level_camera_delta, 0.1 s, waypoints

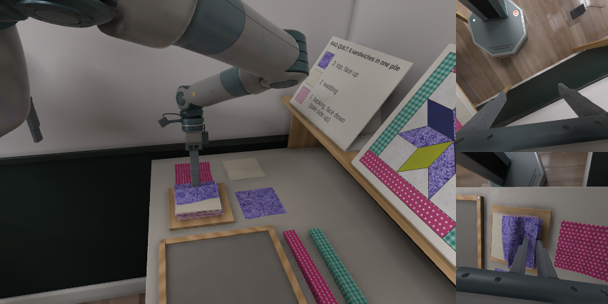R -94 556 750, 4 95 -30, -13 31 94, 19. L -604 405 767, 0 100 0, -99 0 15, 128. Base. Camera 598, 1 51 86, 100 -1 0

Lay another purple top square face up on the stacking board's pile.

R500496502501500500504 L500500500 B500500500
